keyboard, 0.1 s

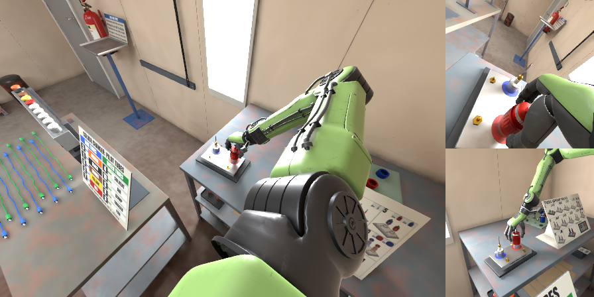R 58 648 523, 0 100 0, -66 0 75, 55, tips 14 11 124, 24 82 125, 6 82 125, -10 41 66. Base. Head -52 50. Camera 1585, 0 77 64, 100 0 0

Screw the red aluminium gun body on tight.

> r1 q4
